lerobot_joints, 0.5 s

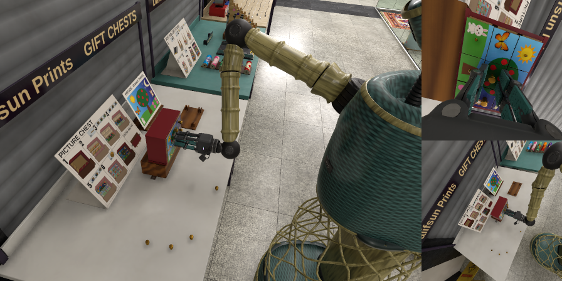R joints 109 36 21 126 -13 101 56, 721 -298 155, 97 -23 0, 0 0 100, 27. Torso joints 702. Base. Camera 621 647 987, -3 -75 -66, -100 0 5
{"j1.pos": 108.8, "j2.pos": 35.6, "j3.pos": 21.1, "j4.pos": 126.3, "j5.pos": -12.7, "j6.pos": 100.6, "j7.pos": 55.6, "grip.pos": 24, "t1.pos": 701.6, "forward.pos": 0.0, "left.pos": 0.0, "turn_left.pos": 0.0}

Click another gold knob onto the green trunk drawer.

{"j1.pos": 109.3, "j2.pos": 36.2, "j3.pos": 21.3, "j4.pos": 130.2, "j5.pos": -11.0, "j6.pos": 101.0, "j7.pos": 54.8, "grip.pos": 23, "t1.pos": 701.8, "forward.pos": 0.0, "left.pos": 0.0, "turn_left.pos": 0.0}
